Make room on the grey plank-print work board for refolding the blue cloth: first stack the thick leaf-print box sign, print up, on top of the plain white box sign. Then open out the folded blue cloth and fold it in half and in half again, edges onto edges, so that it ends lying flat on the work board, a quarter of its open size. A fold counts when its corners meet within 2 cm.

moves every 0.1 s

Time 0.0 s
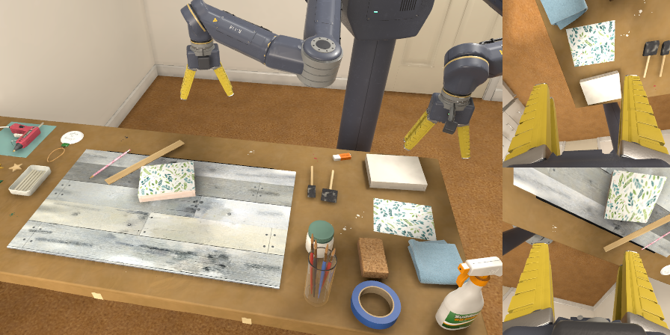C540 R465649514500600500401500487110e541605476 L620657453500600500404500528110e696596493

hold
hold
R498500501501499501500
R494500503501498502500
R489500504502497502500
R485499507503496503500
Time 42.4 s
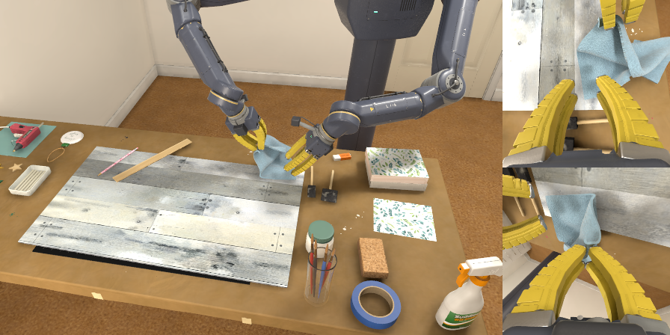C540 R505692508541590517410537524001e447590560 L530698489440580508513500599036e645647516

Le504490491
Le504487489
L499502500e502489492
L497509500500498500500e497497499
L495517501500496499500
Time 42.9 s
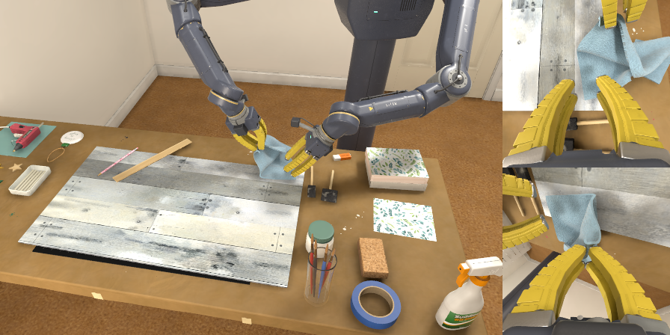C540 R505692508541590517410537524001e447590560 L529700489440580507512500599036e645643513

L494521501499495499500
L494520501499496499500
L497514501
L499508501500499500500
L501504500
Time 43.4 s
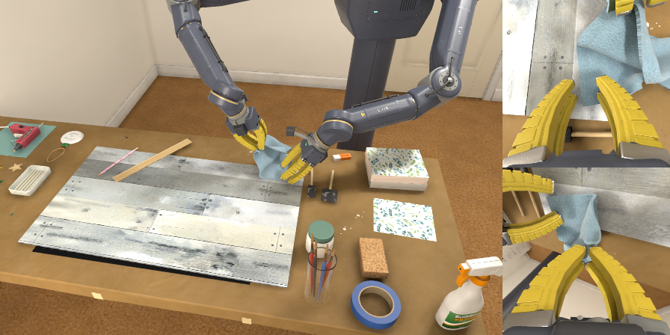C540 R505692508541590517410537524001e447590560 L527708489441581504507500600035e642646516

hold
hold
L500504500499500500465
hold
hold
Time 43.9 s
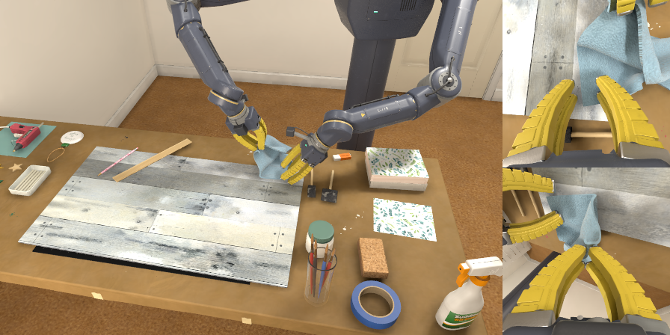C540 R505692508541590517410537524001e447590560 L527708489441581504506500600035e642646516

hold
hold
hold
hold
hold
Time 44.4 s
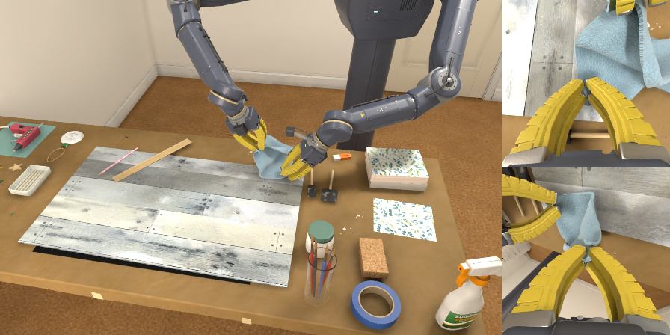C540 R505692508541590517410537524001e447590560 L527708489441581504506500600001e641646516

hold
hold
R499494499500499500500 L502496499
R498487498499497500500 L501488499
R495480493497492500500 L500478498
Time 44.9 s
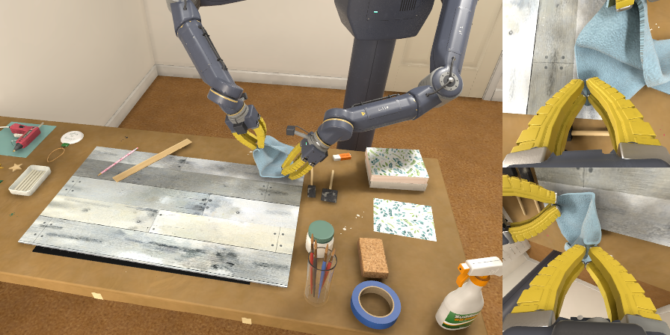C540 R504690507541590517410537522001e447589561 L527706489441581503506501600001e642645515

R492476489494485501500 L499471497
R489472484492479502500 L499466492499501501500
R486469481491476502500 L499462488498502501500
R485469479490475502500 L499460485497502501500
R485470478490474502500 L498459485497501502500
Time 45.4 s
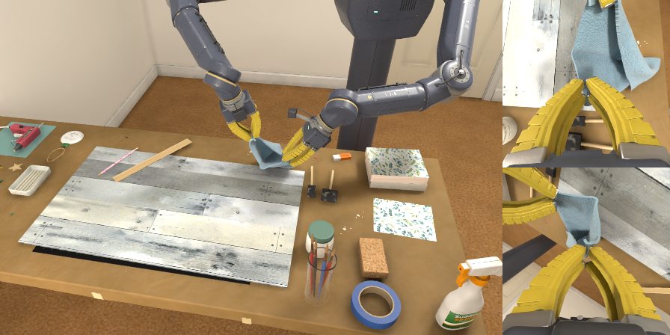C540 R498674499531593517408534481001e447585561 L527687484440580502508504600001e644636509

R485472476490474502500 L499460484497501502500
R484476473490474502500 L499461483497501502500
R484479471490474503500 L498462480497502502500
R484481469490474503500 L498464477496502502500
R484483468490474502500 L498467473496502501500
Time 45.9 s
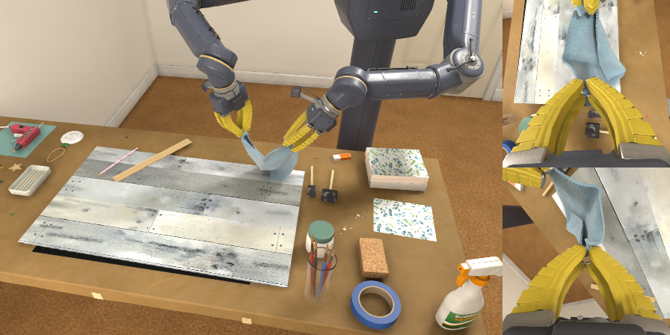C540 R490661484520597512428523434001e448588556 L526666474437578498510510599001e645625502

R484485468490475502500 L498468471497501502500
R483485467490475503500 L498470469497501502500
R484485467490475503500 L499473468496501502500
R485486471491477502500 L498476471496501502500
R487488476492481502500 L498480476497501501500
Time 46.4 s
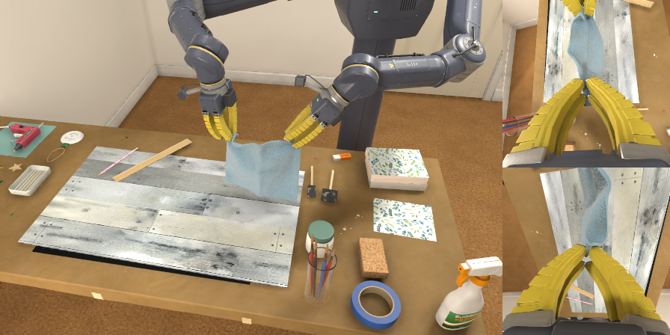C540 R481653467514599502466507406001e451595549 L525651458435576496513517598001e640614500

R492492482494486502500 L499486483498501501500
R495495489496491501500 L499490490498500501500
R498498495 L500496495
hold
hold
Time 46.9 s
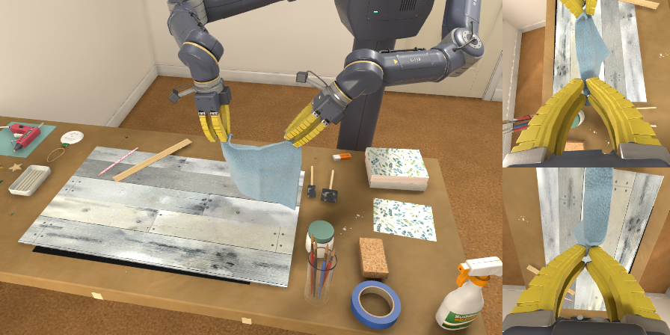C540 R478650461512599498480501402001e452596546 L524646452434575494513519597001e638610499

hold
hold
hold
hold
hold
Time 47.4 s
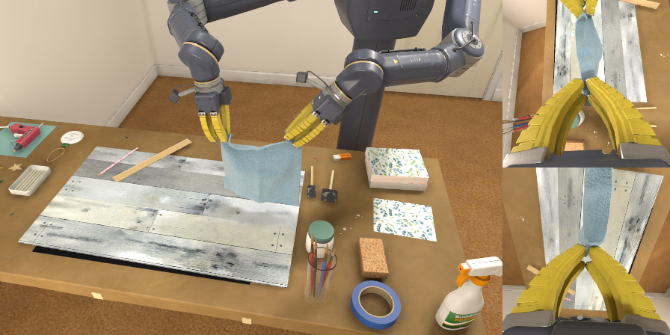C540 R478650461512599498480500402001e452596546 L525646452434575494513519597001e638610499

hold
hold
hold
hold
hold
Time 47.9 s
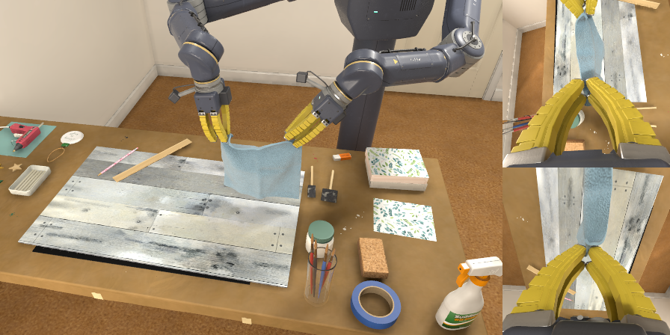C540 R478650461512599498479500402001e452596546 L525646452434575494513519597001e638610499

hold
hold
hold
hold
hold
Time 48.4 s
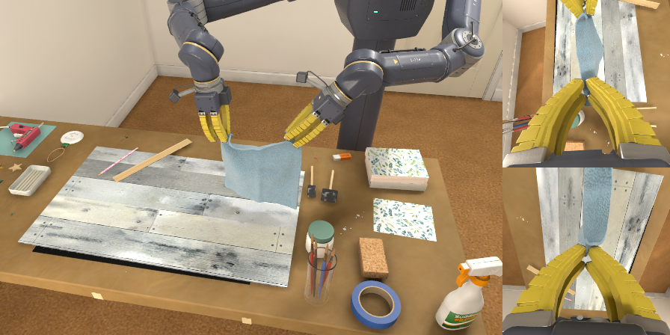C540 R478650461512599498479500402001e452596546 L525646452434575494513519597001e638610499

hold
hold
hold
hold
hold
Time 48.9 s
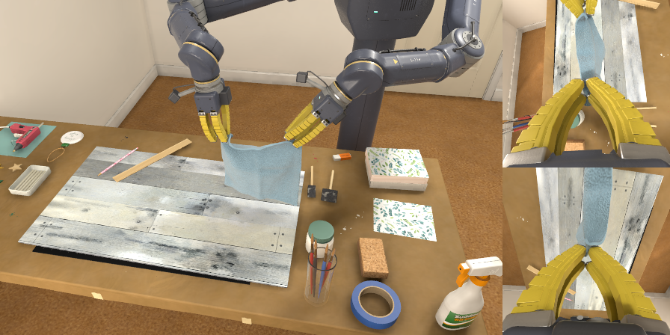C540 R478650461512599498479500402001e452596546 L525646452434575494513519597001e638610499

hold
hold
hold
hold
hold
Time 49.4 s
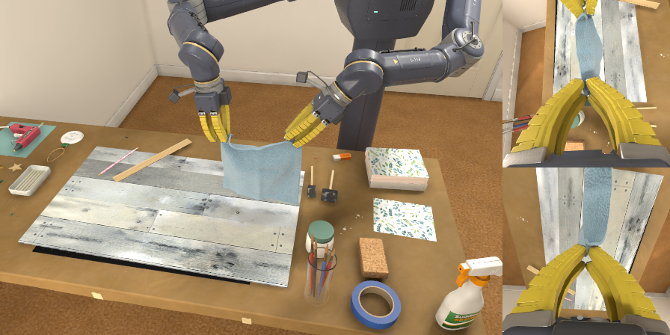C540 R478650461512599498479500402001e452596546 L525646452434575494513519597001e638610499

hold
hold
hold
hold
hold
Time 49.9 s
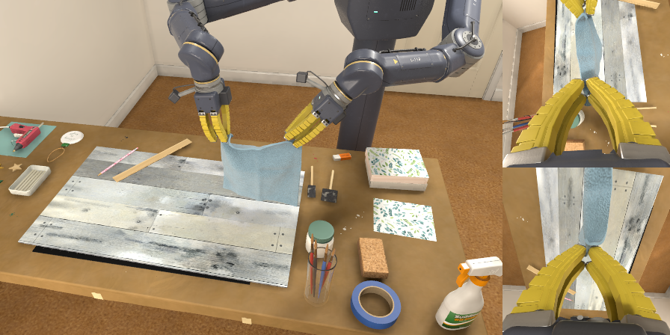C540 R478650461512599498479500402001e452596546 L525646452434575494513519597001e638610499

hold
hold
hold
hold
hold
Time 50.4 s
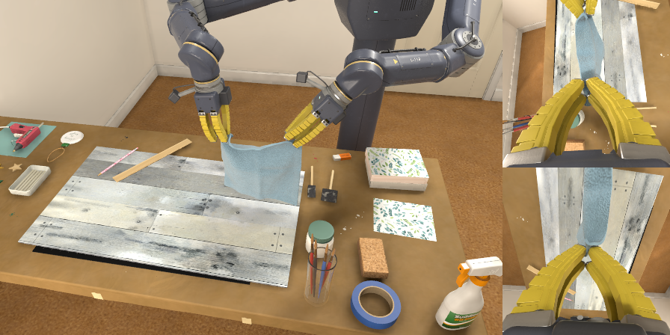C540 R478650461512599498479500402001e452596546 L525646452434575494513519597001e638610499

hold
hold
hold
hold
hold
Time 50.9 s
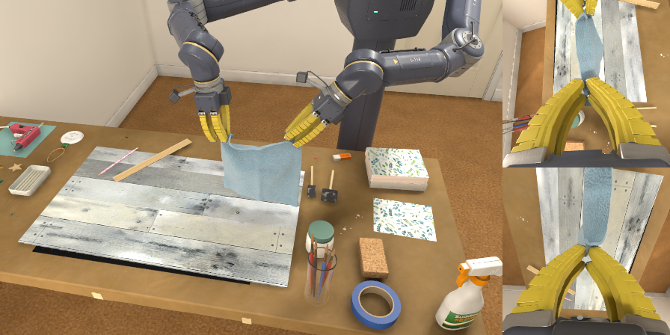C540 R478650461512599498479500402001e452596546 L525646452434575494513519597001e638610499

hold
hold
hold
hold
hold
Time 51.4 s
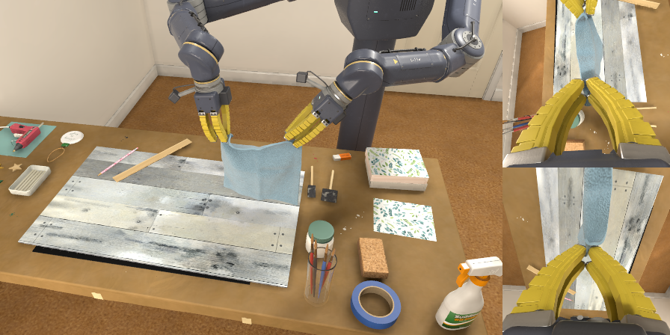C540 R478650461512599498479500402001e452596546 L525646452434575494513519597001e638610499

hold
hold
hold
R500508500 L500509500
R500518502 L500520502
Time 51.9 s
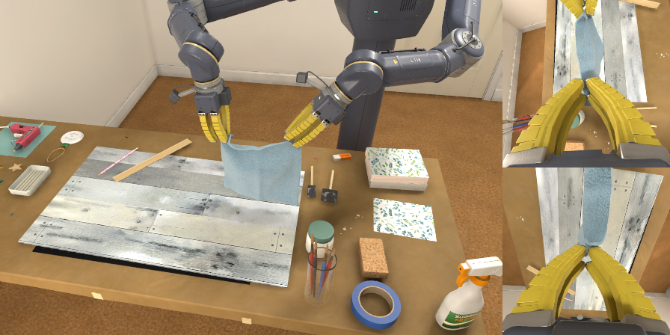C540 R478651461512599498479500402001e452597546 L525647452434575494513519597001e638611500

R501529506 L501531507501501499500
R503536510 L503538513502501497500e501517506
R504539517 L504541521504501496500e503518505
R505539523 L505539528505502495500
R506537529 L506537533505502494500
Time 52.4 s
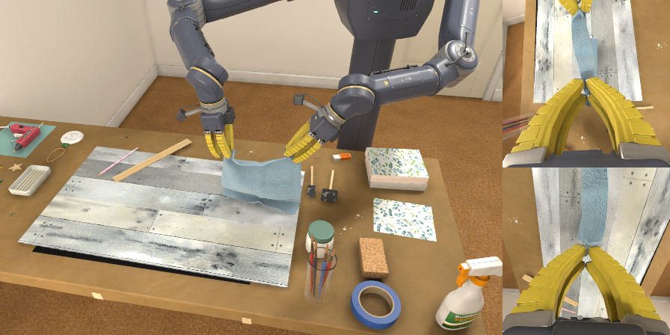C540 R480670468512599498479501402001e451598552 L526667461438578499516513598001e639621503

R506535532 L507536535506502494500
R507533533 L507535535506502494500
R507531534 L507534535505502494500
R507530534 L507531536504502496500
R507528534 L508530536503501497500
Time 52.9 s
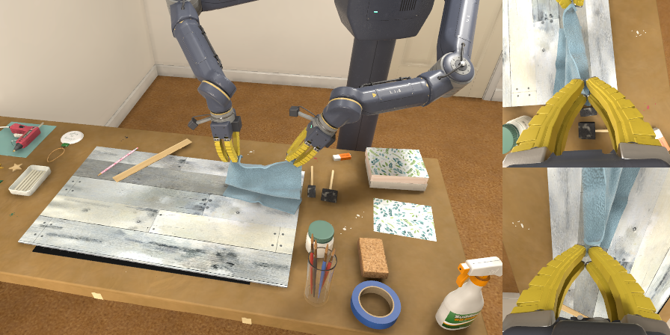C540 R483688486512599498479500402001e448592559 L530685480446584508520503598001e642632507

R508526535 L508528536502501498500
R507525535 L507526536
R507524535 L507525537501500499500
R507523535500500500500 L508524536501500499500
R507520534 L508521535
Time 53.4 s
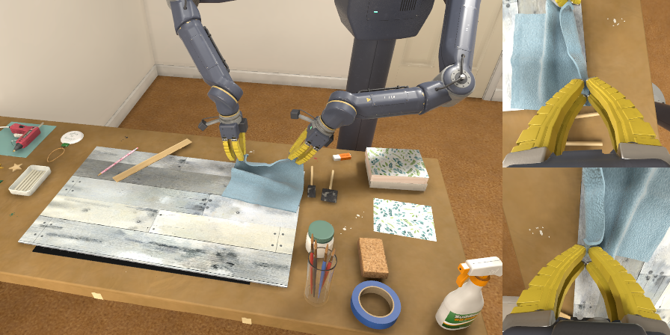C540 R487702505512599498480500402001e447587563 L534700500448585510520501598001e649643512

R507517531 L508519533
R505512525 L505513526
R503507517 L503507518
R502503508 L502504510
hold
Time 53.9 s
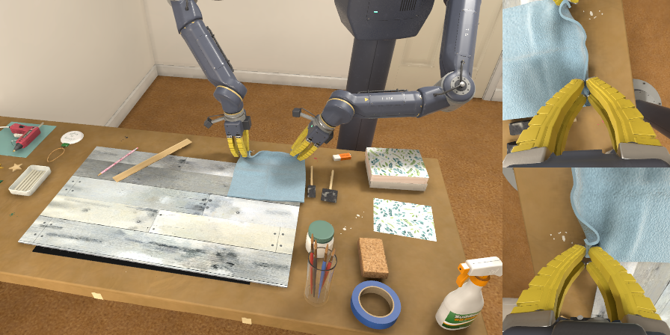C540 R490708516512599497480500402001e446586564 L536706512448585510520501598001e653649516

R500500500
hold
hold
R500500500500500500533 L500499500500500500533
R500498500 L500497500
R500495500 L500494500
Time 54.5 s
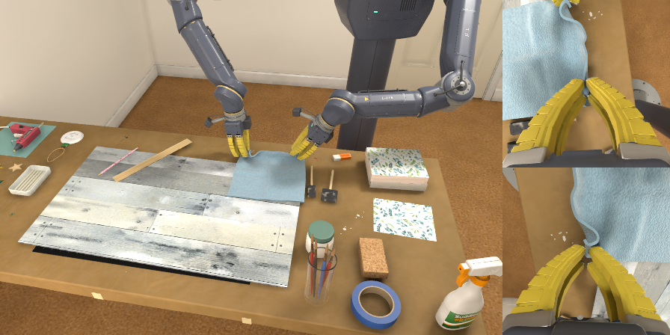C540 R490707517512599498480500402009e446585564 L536705512448585510520500598001e653649515

R499490500 L500488500
R500486500 L500482500500500499500
R504480503499499498500 L501481504499499495500
R507478508499497496500 L501484509499497490500
R511486513499496493500 L501493511498496487500
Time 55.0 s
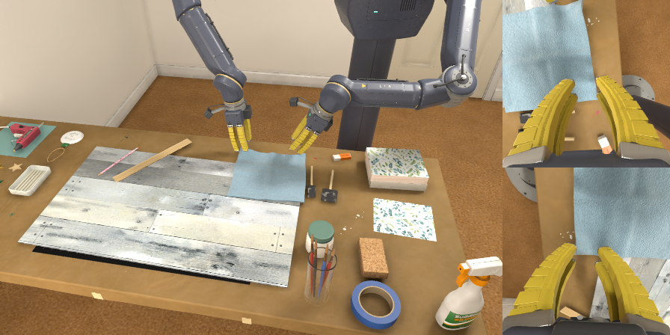C540 R492698519516599497482499402035e446576564 L537697515456590508517500599035e650642511

R514497515499496491500 L501501510498496487500
R512502512499496492500 L501503508499497490500
R507502507499497495500 L501502505499499494500
R503501503 L500501502
L500501501500500499500
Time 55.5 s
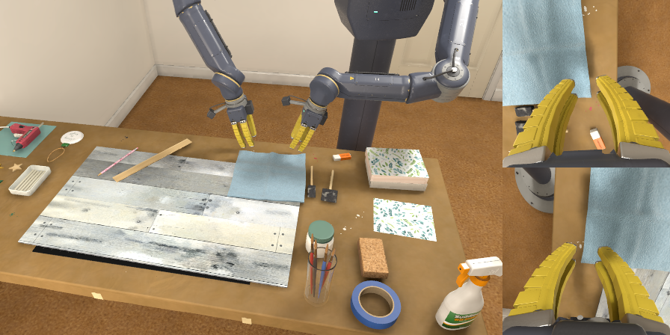C540 R496698523525597496487500401035e446573565 L537698518467594504514500599035e642637510

hold
R500500500
R500501500 L500501500
R501506500 L500506499
R501512499 L500512499
R501519498 L499519498
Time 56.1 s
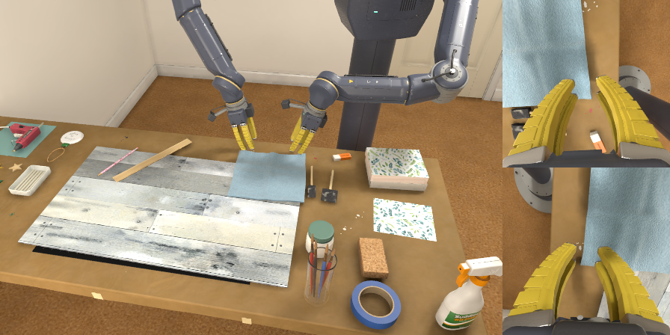C540 R496702523525597496487500401035e446576565 L537702517468595505514500599035e642638511

R501523498 L499523498
R501521499500501500500 L499521498
R501516499 L500517498
R500511499 L500512499
R500508500 L500508500
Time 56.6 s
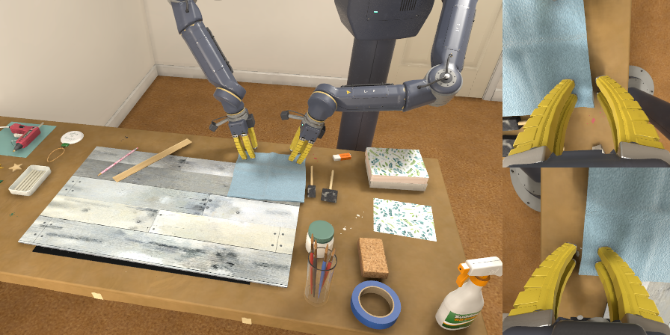C540 R497711522526597496486500401035e446586564 L537711516468595504514500599035e641643514

R499505500
L500504501
hold
hold
R500503501501500499464 L500503501501500500464
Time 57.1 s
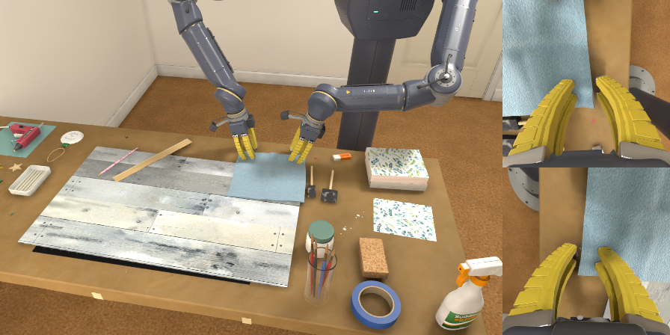C540 R497711522525597495486499401034e446586564 L537711516468595504514501599035e641643515

hold
hold
hold
hold
R500503502
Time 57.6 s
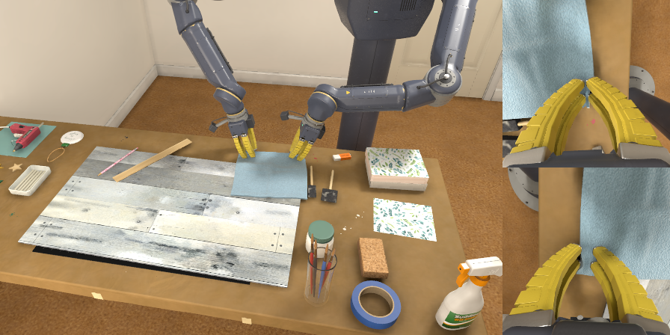C540 R497711522526597495486499401011e446586564 L536711517468595504514500599001e641643515

R500503502
R500502501501500500500
R500502501
hold
hold
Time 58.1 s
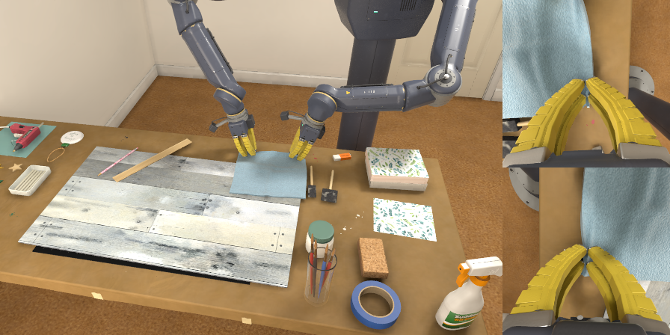C540 R497711522525597496487499401001e446586564 L536711517468595504514500599000e641644515

R500493499 L500493498
R499483496 L500482495500500501500
R499470490 L499470491500500502500
R499462486 L499462486501499502500
R498460479 L498460479501499502500
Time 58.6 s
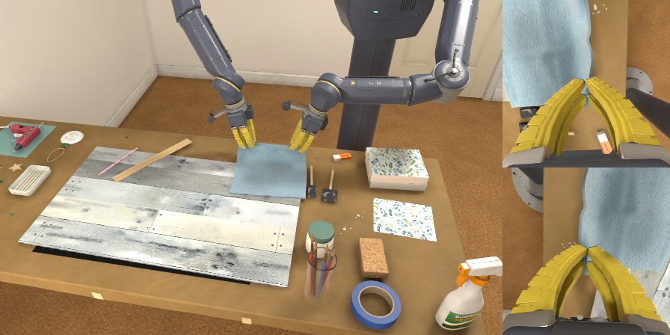C540 R496698517525597496486499401000e446577564 L536697512465594504513500599000e643638510

R498462472 L497463473
R496469465 L496469467500500501500
R496479460 L495477462499500501500
R496496458 L495494459498500502500
R496512459500499500500 L495511459497499504500
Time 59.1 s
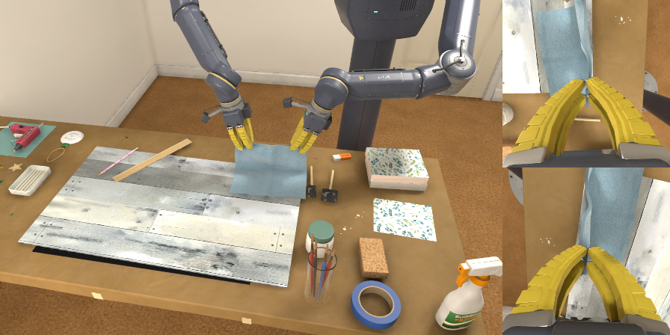C540 R494687497526597497487500401000e446579563 L534687492463593503513502599000e641628505

R496524464 L496523464496499505500
R497529470 L497529471495499506500
R498531477e508541488 L498531479494499506500
R498531483 L499531484494498506500
R499525489 L499525489495498505500
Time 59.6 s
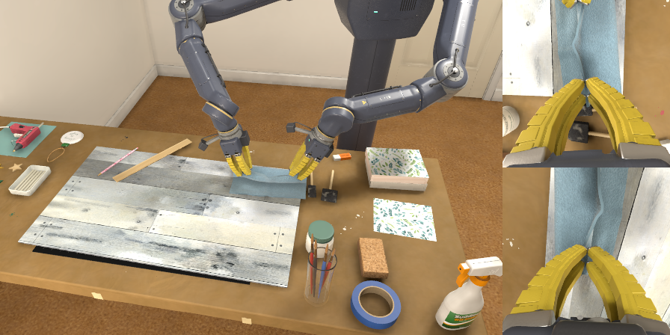C540 R493702484526596497487500401000e450603557 L533701479454589495510511599000e641637510

R499518494 L499518494496499504500
R500509497 L500510498
R500503499
hold
hold
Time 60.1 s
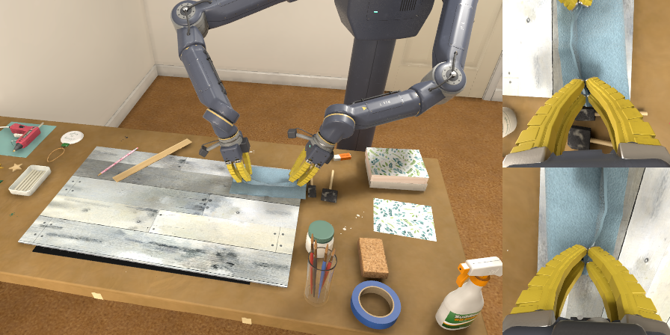C540 R493706483526597497487500401000e452608556 L533705478452587492509514599000e641640512

R499497497 L499497497501500501500
R499494493 L499494493502500502500
R499496490 L499495490501500502500
R499500489 L499499490500500503500
R499503491 L499503492499500503500
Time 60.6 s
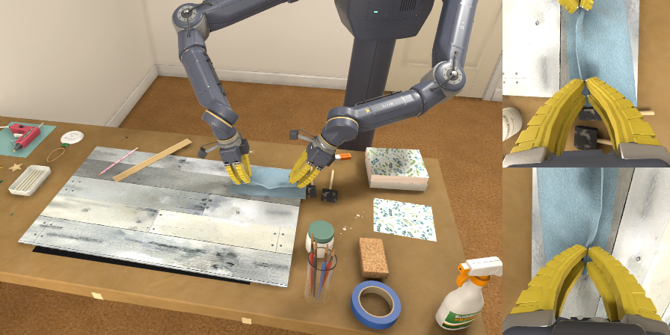C540 R492705478526597497487500401000e452610554 L532704474448585494509513599000e641639512

R499504493 L500506493
R499504496 L500503496499500501500
hold
L500500500
hold
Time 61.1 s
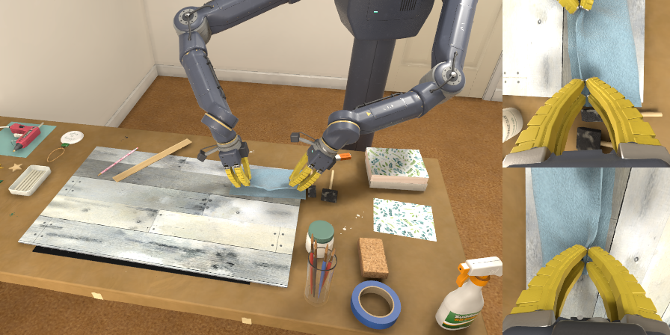C540 R492706477526597497487500401000e453612553 L532705473447585493509514599000e641640512

hold
hold
R500498498 L499497496500499500500
R499497495500499500500 L499496493499498501500
R499499494 L499499492498498502500
R500502495500499500500 L500503494498499502500
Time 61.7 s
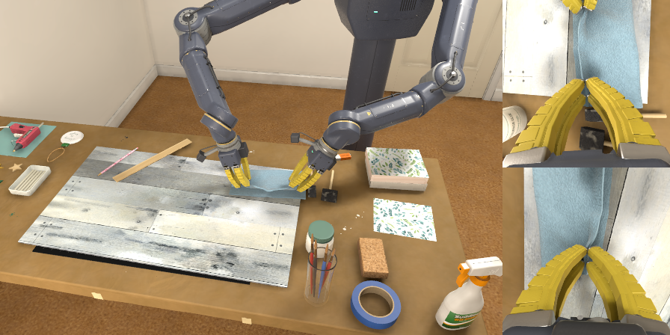C540 R492705476526597497488500401000e454612552 L532704470446584490506515599000e641640512

L500503497
R500501499
hold
hold
R500498500500500500540 L500498499500500500540
R500494500 L500494499
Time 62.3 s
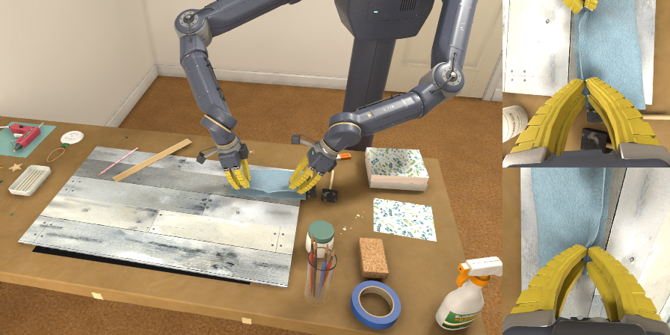C540 R492706475526597497489500401000e454613552 L532704469445583490506516598000e641640513

R500487500 L500488500
R500482501501501500500 L501482501
R498478503502509501500 L503472500500500499500e509485488
R497479505503519502500 L508465500501500498500e513480484
R495488508504531504500 L524468503502501495500e523480482
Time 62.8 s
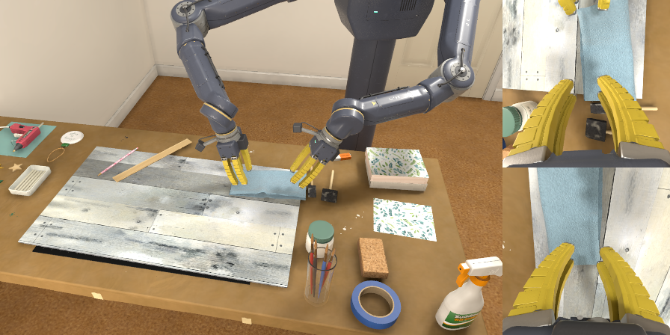C540 R491696476523597496475502403041e452605554 L533692469446584490506516598042e645635507

R495499510506540504500 L541477504504501492500e533482481
R495504512507545505500 L550483504505501490500
R493505512507546505500 L552485505505501489500
R493504512507546505500 L553485506505501489500
R494504512507545505500 L552486505506501489500
